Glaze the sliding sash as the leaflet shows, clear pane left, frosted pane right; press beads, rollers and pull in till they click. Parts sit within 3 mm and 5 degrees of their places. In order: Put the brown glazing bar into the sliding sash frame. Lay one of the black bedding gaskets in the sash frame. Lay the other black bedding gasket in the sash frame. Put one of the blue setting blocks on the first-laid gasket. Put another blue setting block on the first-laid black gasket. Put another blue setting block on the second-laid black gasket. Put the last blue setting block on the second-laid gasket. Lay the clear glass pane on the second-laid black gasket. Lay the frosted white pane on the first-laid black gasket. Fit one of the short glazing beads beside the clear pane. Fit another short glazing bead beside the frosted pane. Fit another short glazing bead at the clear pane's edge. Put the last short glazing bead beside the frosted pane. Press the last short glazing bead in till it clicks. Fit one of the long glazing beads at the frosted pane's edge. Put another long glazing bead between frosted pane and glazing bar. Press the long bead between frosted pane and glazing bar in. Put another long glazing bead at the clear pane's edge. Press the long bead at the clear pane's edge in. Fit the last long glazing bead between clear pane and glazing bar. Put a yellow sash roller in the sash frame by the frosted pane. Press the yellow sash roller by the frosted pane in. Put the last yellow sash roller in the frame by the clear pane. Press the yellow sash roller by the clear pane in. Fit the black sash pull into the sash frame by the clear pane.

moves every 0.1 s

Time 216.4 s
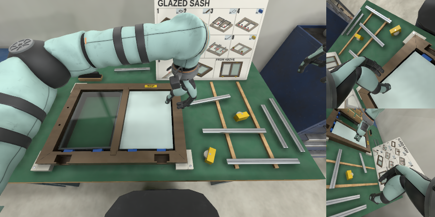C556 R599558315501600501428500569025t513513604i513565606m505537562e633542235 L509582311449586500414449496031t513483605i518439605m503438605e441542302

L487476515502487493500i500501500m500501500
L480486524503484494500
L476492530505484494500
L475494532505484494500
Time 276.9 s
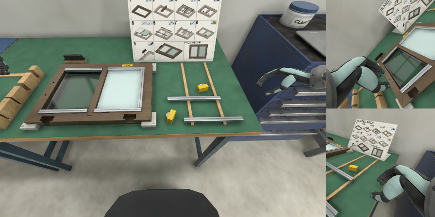C555 R590585329444583494488499599030t512518605i518561605m503560606e633555240 L398556313499600502502502400024t513479605i517442605m503442605e373515222

B541499501
L500501505 B550498501
B556498501
B559498500
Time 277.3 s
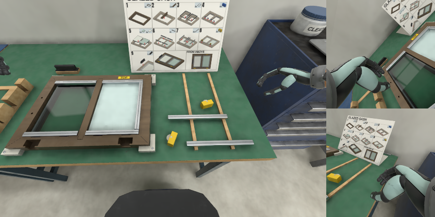C556 R590586329444583493488500599030t512518605i518561605m503560606e633555234 L398556313499600502502502400024t513479605i517442605m503442605e372515216

B560498500
B558498501
B555498501
B547498501
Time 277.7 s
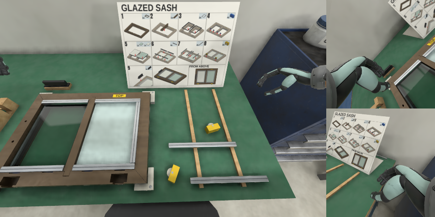C556 R590586328444583493488500599030t512518605i518561605m503560606e633554233 L398556312499600501502501400024t513479605i517442605m503442605e373514215

B538499500
B527499500
B514499500
hold
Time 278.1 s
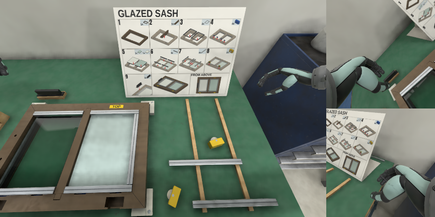C556 R590586327444583493488500599030t512518605i518561605m503560606e634554234 L398556311499600501502501400024t513479605i517442605m503442605e373513216

hold
hold
hold
hold
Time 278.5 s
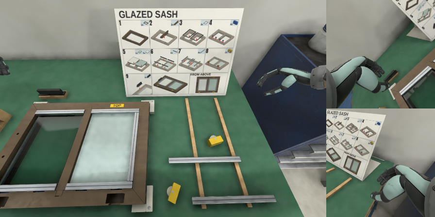C556 R590586329444583493488500599030t512518605i518561605m503560606e633555237 L398556312499600502502502400024t513479605i517442605m503442605e373514219

hold
hold
hold
Ri500501501
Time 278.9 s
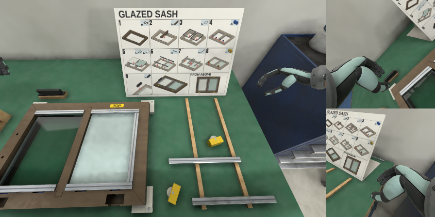C556 R590586328444583493488500599030t512518605i518561605m503560606e633554237 L398556312499600502502502400024t513479605i517442605m503442605e373514219

Rt501494501i499508502m500493495
Rt500483501i497518501m501483482
Rt501476499i496524498m502477467
Rt500477498i496520497m502484464
